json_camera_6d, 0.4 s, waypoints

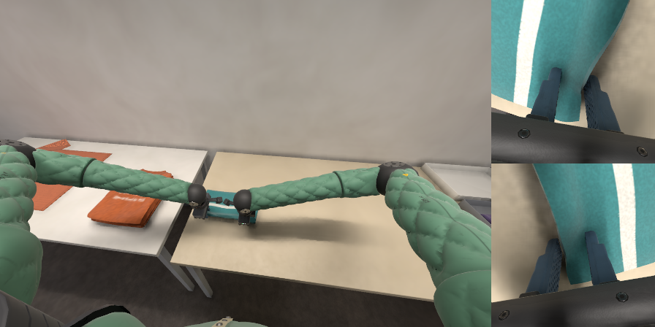R 1 269 798, 3 60 80, 12 -80 59, 27. L -195 248 822, 3 59 80, -13 80 -59, 26. Base. Camera 745, 0 -75 -66
{"right": {"position": [0.001, 0.269, 0.798], "rotation": [-0.993, -0.079, 0.092, 0.119, -0.799, 0.589], "gripper": 0.027}, "left": {"position": [-0.195, 0.248, 0.822], "rotation": [0.991, 0.089, -0.101, -0.131, 0.799, -0.586], "gripper": 0.026}, "base": [0.000, 0.000, 0.000]}

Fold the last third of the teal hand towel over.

{"right": {"position": [0.001, 0.266, 0.801], "rotation": [-0.993, -0.082, 0.091, 0.117, -0.843, 0.525], "gripper": 0.015}, "left": {"position": [-0.195, 0.247, 0.826], "rotation": [0.991, 0.086, -0.103, -0.128, 0.839, -0.529], "gripper": 0.014}, "base": [0.000, 0.001, 0.001]}
